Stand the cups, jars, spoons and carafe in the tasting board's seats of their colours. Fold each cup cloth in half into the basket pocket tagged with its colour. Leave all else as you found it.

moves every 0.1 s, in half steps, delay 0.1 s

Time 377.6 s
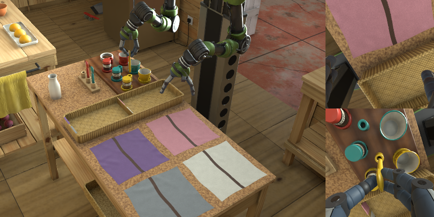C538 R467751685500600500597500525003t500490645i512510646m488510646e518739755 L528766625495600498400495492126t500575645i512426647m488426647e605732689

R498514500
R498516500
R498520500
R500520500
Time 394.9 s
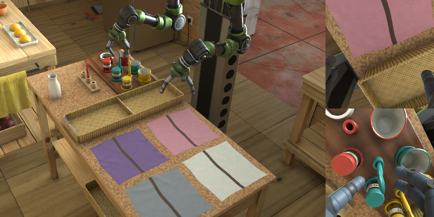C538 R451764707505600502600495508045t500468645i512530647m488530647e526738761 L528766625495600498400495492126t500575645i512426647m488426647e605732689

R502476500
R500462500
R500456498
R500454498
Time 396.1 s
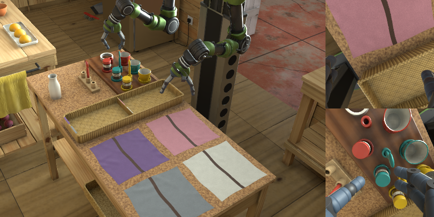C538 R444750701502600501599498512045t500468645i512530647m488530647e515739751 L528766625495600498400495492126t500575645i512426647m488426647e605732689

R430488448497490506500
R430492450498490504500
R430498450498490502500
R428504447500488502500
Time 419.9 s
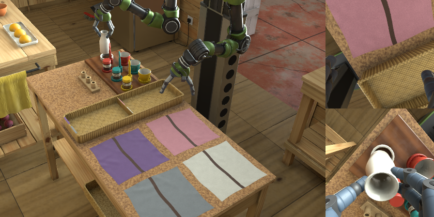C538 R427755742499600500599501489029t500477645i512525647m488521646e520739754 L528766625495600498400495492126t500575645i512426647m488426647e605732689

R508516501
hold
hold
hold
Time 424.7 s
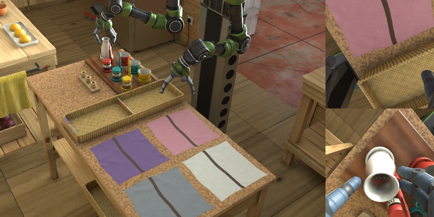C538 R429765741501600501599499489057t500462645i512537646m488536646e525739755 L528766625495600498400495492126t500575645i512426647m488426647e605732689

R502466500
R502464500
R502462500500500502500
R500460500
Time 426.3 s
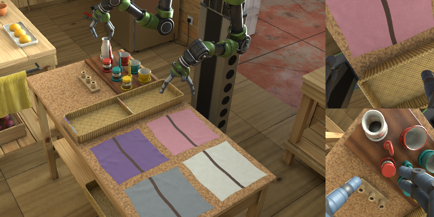C538 R429745718499600500600501492057t500462645i512537646m488536646e510739749 L528766625495600498400495492126t500575645i512426647m488426647e605732689

R531496398500480500500t500502500i500498500m500499500
R533498397498476500500t500505500i500496500m500496500
R534498395498474500500t500500501i500500501m500500501
R536496393498472500500i500499500m500499500
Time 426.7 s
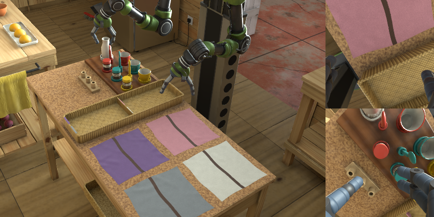C538 R433744702499600501600501503051t500466645i512534646m488534646e507738746 L528766625495600498400495492126t500575645i512426647m488426647e605732689

R536496393498472500500t500501500
R535496397498472500500t500501500m500499500
R535496401500472498500
R534496409500474500500i500499500m500499500
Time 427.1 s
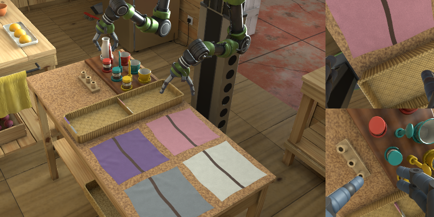C538 R438744684499600500598501518050t500466646i512534646m488534646e505738740 L528766625495600498400495492126t500575645i512426647m488426647e605732689

R532498416500476500500t500501500
R529500428498480500500m500499500
R525500442498484500500i500499500
R518498461
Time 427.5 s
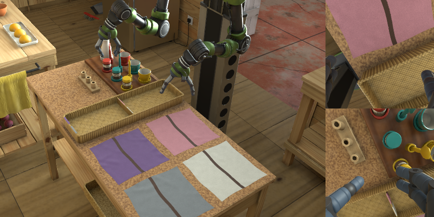C538 R442744671499600501595501531049t500467646i512533647m488533647e503736734 L528766625495600498400495492126t500575645i512426647m488426647e605732689

R510498481
hold
hold
hold
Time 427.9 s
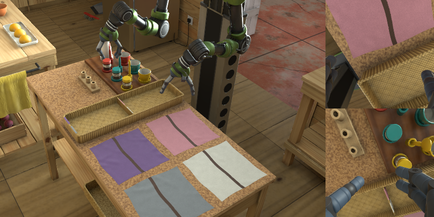C538 R444744667499600500594501534048t500467646i512532647m488532647e502736732 L528766625495600498400495492126t500575645i512426647m488426647e605732689

hold
R502492502e500492500 L502492502e500492500
R502480502e500480500 L502480502e500480500
R502464502e500464500 L502464502e500464500
R502448502e498452498 L502448502e498454498
R502436502e496444496 L502436502e498448498
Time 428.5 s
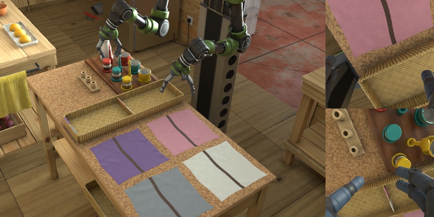C538 R444742667499600500594501534048t500467646i512532647m488532647e502733732 L528763625495600498400495492126t500575645i512426647m488426647e605730689

R500432502e497442494 L502434500e496446498
R500436500e496442496 L502436500e498444498
R500440500e498442498 L500442500e498444498
R502444502e500442500 L500444502e500444500
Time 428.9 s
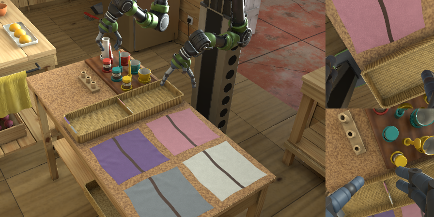C538 R444731667499600500594501534048t500467646i512532647m488532647e502724731 L528753625495600498400495492126t500575645i512426647m488426647e605721689

R502442502e500444500 L502442502e500444498
R502442502e500444500 L502442502e500444500
R502444502e500444500 L502444502e500444500
R502442502e500444500 L502442502e500444500
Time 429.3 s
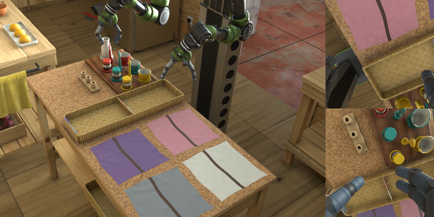C538 R444722667499600500594501534048t500467646i512532647m488532647e502715731 L528744625495600498400495492126t500575645i512426647m488426647e605712689

R502444502e500444500 L502444502e500444500
R502444502e500444500 L502444502e500444500
R502452502e502446504 L502452502e502444500
R502464502e503452506 L502464502e502450502
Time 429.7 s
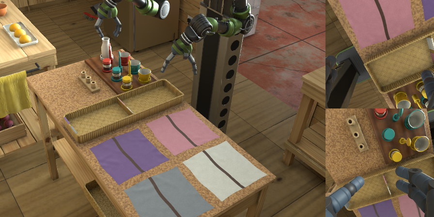C538 R444713667499600500594501534048t500467646i512532647m488532647e502707731 L528735625495600498400495492126t500575645i512426647m488426647e605703689

hold
hold
hold
hold
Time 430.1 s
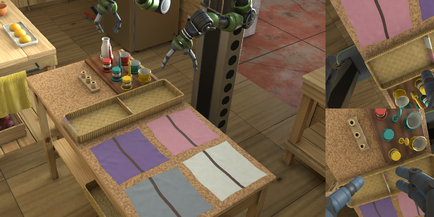C538 R444709667499600500594501534048t500467646i512532647m488532647e502701732 L528731625495600498400495492126t500575645i512426647m488426647e605697689

hold
B498504497
B493513490
L504498500 B486525481
B481537473
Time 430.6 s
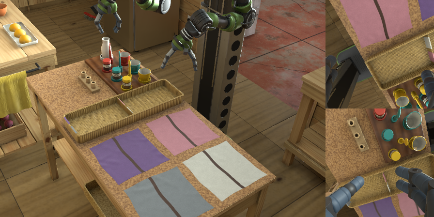C538 R444710668500600500595500532048t500467646i512532647m488532647e505701732 L528731625495600498400495493126t500575645i512426647m488426647e607697688

B477546466
B473553461
B471556458
B472556458
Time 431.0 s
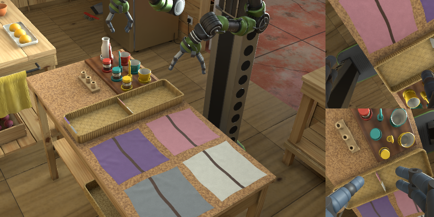C538 R460709670499600500597501523048t500467646i512532647m488532647e525701728 L538731619495600498400495503126t500575645i512426647m488426647e622697674

R496500502 B474553460
B476548464
B480540470
B485529477
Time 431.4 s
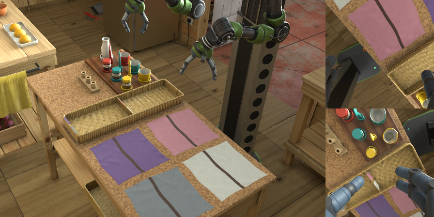C538 R477709669499600500599501511048t500467646i512532647m488532647e548701720 L549731609494600499401494515126t500575645i512426647m488426647e638697655

B490518486
hold
hold
hold
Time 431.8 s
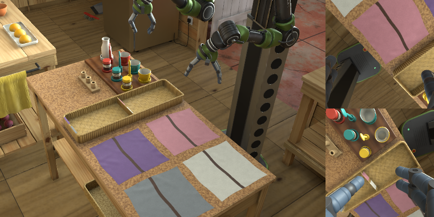C538 R484709669499600501600501507048t500467646i512532647m488532647e557701716 L553731605494600500402494519126t500575645i512426647m488426647e644697646

hold
hold
hold
hold
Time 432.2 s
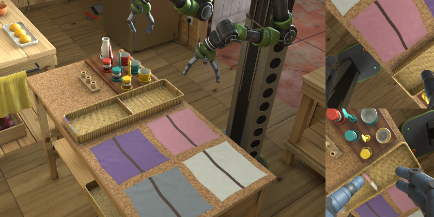C538 R482709670500600500600500507048t500467646i512532647m488532647e556701716 L552731607495600499402495519126t500575645i512426647m488426647e644697647

hold
hold
hold
R509510489500496500500 L493506493500494500500t500496500i500503500m500503500
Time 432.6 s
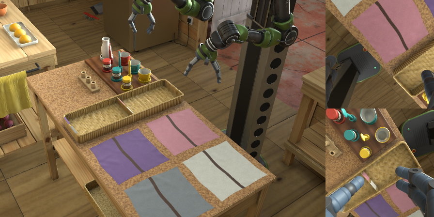C538 R483709669499600500600501507048t500467646i512532647m488532647e557701716 L552731606494600499402495519126t500575645i512426647m488426647e644697647

R521520472500492500500 L484514480500490498500t500494503i500505502m500505502
R532530455500488500500 L475520468500484496500t500497500i500503500m500503500
R539536445500486500500t500499500 L467524461502480496500t500492500i500508500m500508500
R544542440500484500500 L462526456500478496500t500492498i500510499m500510499
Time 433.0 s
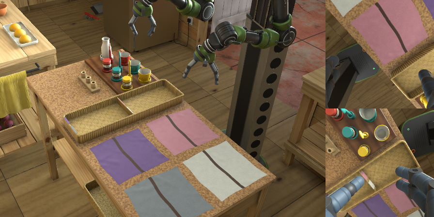C538 R485712666499600500599500510048t500467646i512532647m488532647e558701716 L550732604495600499401496515124t500571647i512430648m488430648e641698646

R546548436498482500500 L458530454500476496500t500491499i500510499m500510499
R548552430498482500500 L460534452500476496500t500490499i500510499m500510499
R551554428498480500500 L464536455500474496500t500489500i500511500m500511500
R553556428498480500500 L472536459500476498500i500505500m500505500
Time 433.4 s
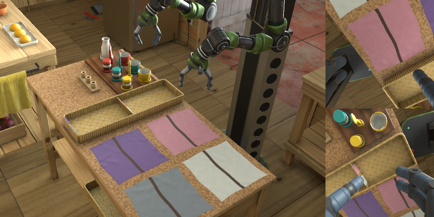C538 R491719655499600501598500519049t500466646i512532647m488532647e561702716 L543737596498600500400498502101t500560646i512442647m488442647e634701641

R550558430498480500500 L479536464500476498500t500493501i500506501m500506501
R550562430498482500500 L489538469498478500500t500498500i500503500m500503500
R548562430498482500500 L497540472498480500500t500496500i500505500m500505500
R546562434498484500500 L500542474498480500500
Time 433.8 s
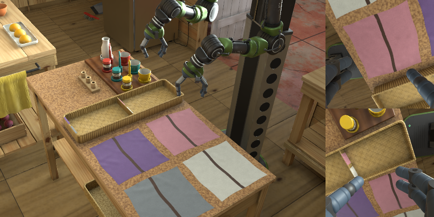C538 R499728643499600500595500530049t500466646i512532647m488532647e564702715 L539743590500600500401500489084t500551646i512450647m488450647e629702638

R544560438498484500500 L502542474500480500500t500496500i500505500m500505500
R539562443498486500500 L504542474500480500500t500496500i500505500m500505500
R537564445498486500500 L504544474500478500500t500496500i500505500m500505500
R535566445500486500500 L506546476498478500500t500496500i500505500m500505500
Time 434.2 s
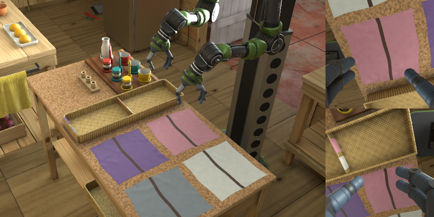C538 R506739633500600500592500538049t500466646i512532647m488532647e565701712 L539750585500600500403500478075t500547646i512455647m488455647e627703638

R537568445500486500500 L508548477498480500500t500496500i500505500m500505500
R537572447500488500500 L510550477498480500500t500496500i500505500m500505500
R539574447498488500500 L512552477500480502500t500495500i500505500m500505500
R539576449498488500500 L512552477500482502500t500495500i500505500m500505500
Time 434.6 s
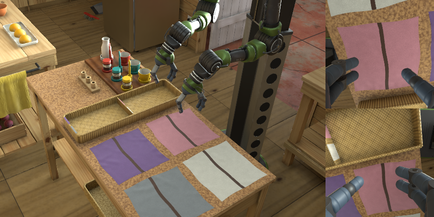C538 R511750623500600501589500545049t500466646i512532647m488532647e565700709 L540758581500600500406500467065t500542646i512460647m488460647e627703638

R538576455498488500500 L512552479500482502500t500495500i500504500m500504500
R536576459498488500500 L510550479498484500500
R531576463498490500500 L510550481498486500500t500491498i500507499m500507499
R529574466498492500500 L510550483498488500500t500497500i500502500m500502500
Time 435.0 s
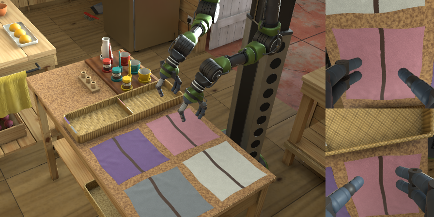C538 R517762615500600500586500551049t500466646i512532647m488532647e565699704 L542767577500600500410500457055t500537646i512465647m488465647e626703638

R525570468498494500500 L507550485500490500500t500493499i500506499m500506499
R520568476500494500500 L505550488500492500500t500502500i500499500m500499500
R514564481 L505548490t500502500
R507560489 L505548494
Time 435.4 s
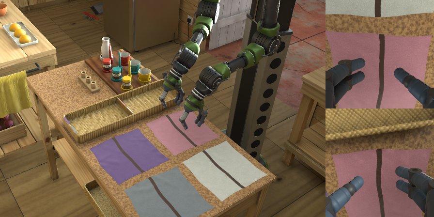C538 R521774610500600500584500554049t500466646i512532647m488532647e564697698 L543775574500600500412500452044t500531645i512470646m488470646e624703637

R505556492 L504548496
R502552496 L504550498
R502550498498500500500 L504550498
R502544500 L502546498
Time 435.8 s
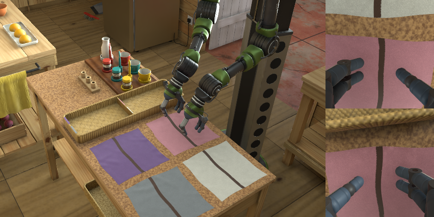C538 R521784608500600500583500555049t500466646i512532647m488532647e562694693 L543783573500600500413500451049t500534645i512468646m488468646e622703636

R504536500 L502538500
R504524502 L502524502
hold
R502504502
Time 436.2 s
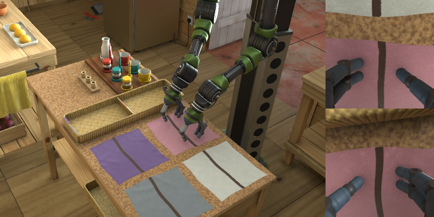C538 R522790607500600500583500555049t500466646i512532647m488532647e561692688 L543790573500600500413500451049t500534645i512468646m488468646e620704634

hold
hold
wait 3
R502498504 L500498502
hold
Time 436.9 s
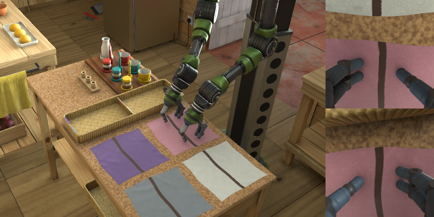C538 R522791607500600500583500555049t500466646i512532647m488532647e561692688 L543791573500600500413500451049t500534645i512468646m488468646e620704634

hold
L500498502
hold
R500498502
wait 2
R502500502 L500502502
R502504502 L500504502
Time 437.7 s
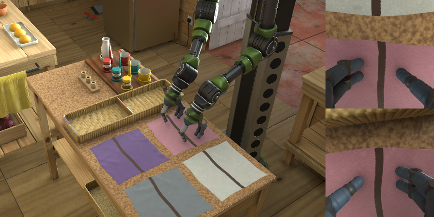C538 R522791607500600500583500555049t500466646i512532647m488532647e561692688 L543791573500600500413500451049t500534645i512468646m488468646e620704634

R504508502 L500510502
R502512500 L502512502
R502512500 L502512504
R502510500 L502510504
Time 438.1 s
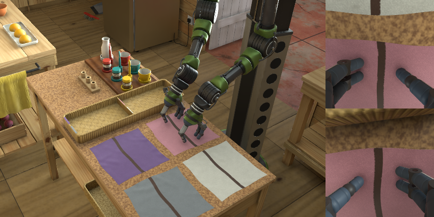C538 R522792607500600500583500555049t500466646i512532647m488532647e561691687 L543792573500600500413500451049t500534645i512468646m488468646e619704634

R502506502
L502504502i500499500
R502506504
Ri500501500m500501500 Lm500499501
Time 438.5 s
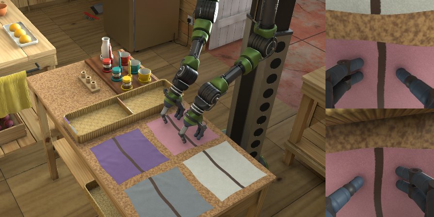C538 R522793607500600500583500555049t500466646i512532646m488532646e560690686 L543793573500600499413500451049t500534645i512467646m488467646e619704633

Li500499501
Lt500501501m500499501
hold
R502504504t500506499i500496500m500496500 L502504504t500492499i500506499m500506499
R502502504502500498500t500513497i500491499m500491499 L502502504500500498500t500484496i500512498m500512498
Rt500520494i500485497m500485497 Lt500477493i500518496m500518496
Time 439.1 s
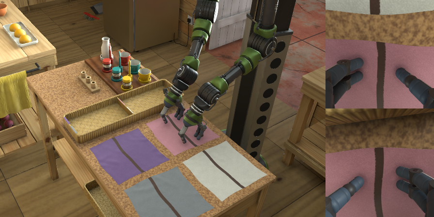C538 R522793607500600499583500555049t500467645i512533646m488533646e560690686 L543793573500600500413500451049t500533646i512467647m488467647e619704633

Rt500520493i500482496m500482496 Lt500480493i500517496m500518496
Rt500493502i500501501m500501501 Lt500509503i500495502m500496502
R502498502 Li500490503m500490503
Rt500489505i500506503m500506503 Lt500513505i500492503m500492503
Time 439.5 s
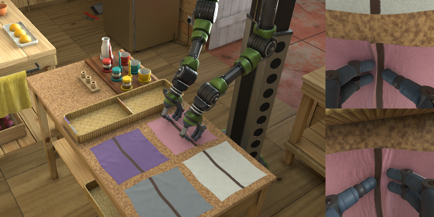C538 R522793607501600501583499555017t500485640i512519644m488519644e560690685 L543793573501600500413501451013t500513640i512483644m488483644e619704633

Ri500503502m500503502 Lt500504502m500496502
Rt500501500i500499500m500499500 Li500499501
Rt500506499i500495499m500495499 Li500500501
Rt500508498i500494498m500494498 Lt500502501i500501500
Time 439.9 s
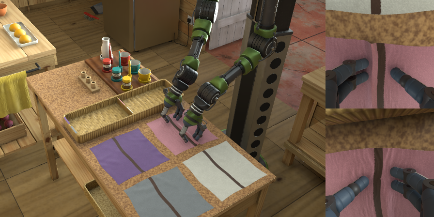C538 R522793607500600500583499555032t500474645i512524646m488524646e560690685 L543793573501600500413500451033t500525645i512475647m488476647e619704633

Rt500505499i500496499m500496499
Rt500502500m500498500
Rt500501500i500499500 Lt500501501m500501500
Rt500505499i500496500m500496500 Lt500493498i500506498m500506498
Rt500506499 Lt500486496i500511497m500512497
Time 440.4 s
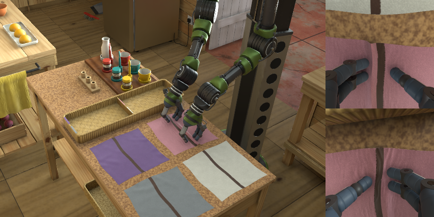C538 R522793607501600500583499555022t500480644i512519645m488519645e560690685 L543793573501600500413500451032t500525646i512475647m488476647e619704633

Rt500505499 Lt500482493i500514496m500514496
Rt500501500 Lt500488496
Rt500499501m500498500 Lt500510503i500494502m500493502
Lt500511505i500493503m500493503
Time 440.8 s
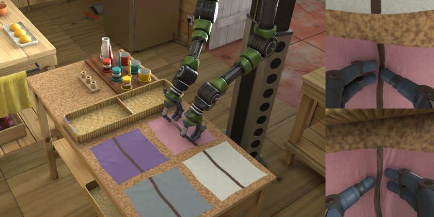C538 R522793607501600501583499555015t500485643i512516645m488518645e560690685 L543793573501600500413501451003t500509640i512488643m488489643e619704633

Rt500503500i500498500m500495500
Rt500505499i500496500m500494499 Lt500500502i500501502m500501502
Rt500512495i500490497m500488496 Lt500495498i500504499m500503499
Rt500515494i500488496m500486496 Lt500487495i500511497m500510497
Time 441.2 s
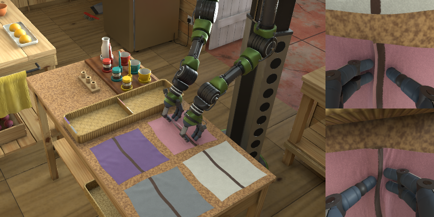C538 R522793607501600501583499555009t500487643i512513645m488514645e560690685 L543793573501600500413501451019t500518645i512482646m488483646e619704633

Rt500510496i500491497m500491497 Lt500481491i500516494m500515494
Rt500502500i500497500m500497500 Lt500486494i500512496m500512496
Rt500498502i500500501m500500501 Lt500510505i500493503m500493503
Li500492504m500492504
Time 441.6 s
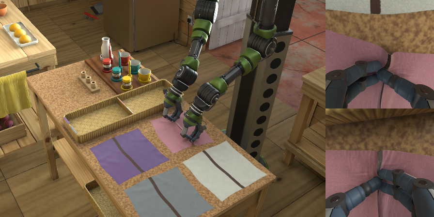C538 R522793607501600501583499555000t500495640i512507643m488507643e560690685 L543793573501600500413501451000t500505639i512493643m488493643e619704633

Lt500504503i500499501m500499501
Rt500499501i500500501m500500501 Lt500490496i500509497m500508497
Rt500498501i500501501m500501501 Lt500484493i500513495m500513495
Rt500497502i500502501m500502501 Lt500488495m500509497
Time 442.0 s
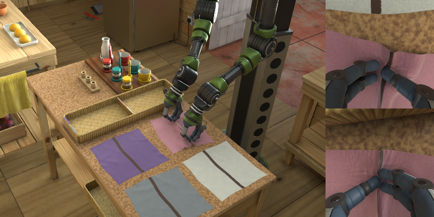C538 R522793607501600500583499555000t500493642i512507644m488507644e560690685 L543793573501600500413501451000t500507642i512493644m488492644e619704633

Rt500503499i500497499m500498499 Lt500490495i500509497m500509497
Rt500510495i500492497m500492497 Lt500489495i500509496m500510496
Rt500514493i500489495m500489495 Li500510496
Ri500491496m500491496 Lm500510496
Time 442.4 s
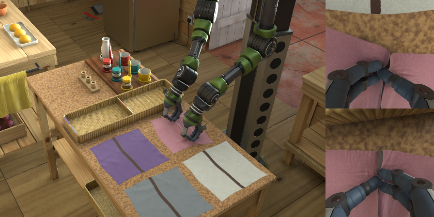C538 R522793607501600500583499555000t500495642i512506644m488505644e560690685 L543793573501600500413501451000t500505641i512495644m488494644e619704633

Rt500512494i500490496m500491496 Lt500488494
Rt500512494m500490496 Li500510496
Lm500511496
hold
Rt500513494
Ri500489495 Lt500487494i500510495m500511495
hold
Rt500513493m500489495
Li500511495
R502494502 L502494502t500487493
R502486504 L502486504
R502478504 L502476504
R502470502 L502468504
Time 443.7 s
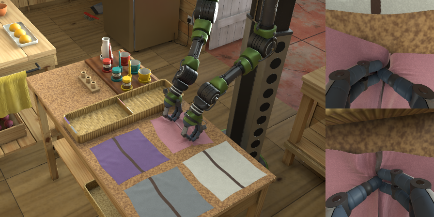C538 R522793607501600501583499555000t500495642i512506644m488505644e560691686 L543793573501600500413501451000t500506642i512495644m488494645e619704633

R502464502 L500462502
R502458502 L502458500
R502454502 L502452500
R502448502 L502450502
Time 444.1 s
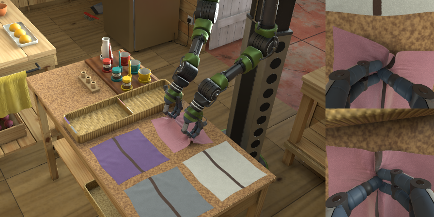C538 R522788607501600500583499555000t500495642i512505644m488505644e562693690 L543787573501600500413501451000t500506642i512495644m488494645e621704635

R502446502 L502446502500500502500
R502446502 L500446502
R502450502498500502500 L500448502
R502458504 L500454502
